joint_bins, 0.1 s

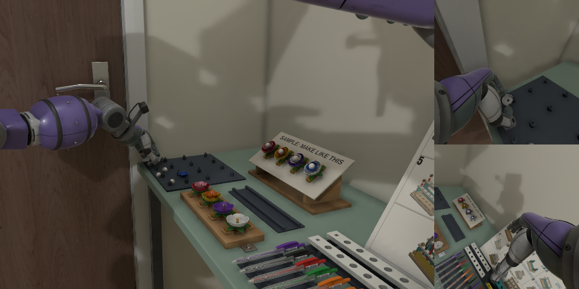R joints 89 44 -38 115 64 -102 35, 493 -163 372, 0 0 -100, 95 30 0, 96, tips 15 -12 123, 21 106 124, 4 106 125, -13 107 122. L joints 16 30 16 87 14 -46 69, 485 489 5, 50 -23 -83, -40 -92 1, 23, tips 16 -21 106, 16 -76 107, 6 -43 74, -10 -40 65. Torso joints 481. Base. Camera 83 -458 339, 51 82 -27, 85 -53 1

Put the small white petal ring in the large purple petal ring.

128 128 128 128 128 128 128 255 128 128 128 128 128 128 128 128 128 128 128 128 128 128 128 128 128 128 128 59 128 128 128 128 128 128 128 128 128 128 128 128 128 128 128 128
